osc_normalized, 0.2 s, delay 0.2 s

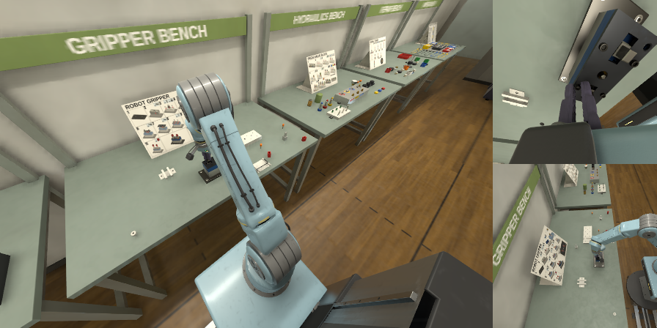R 574 -69 97, 0 0 -100, -80 -60 0, 9. Base. Camera 2 135 664, 54 -42 -73, -62 -78 0

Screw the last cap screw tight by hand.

[-0.008, 0.006, -0.002, -0.001, 0.001, 0.699, 0.39, 0.000, 0.000, 0.000]
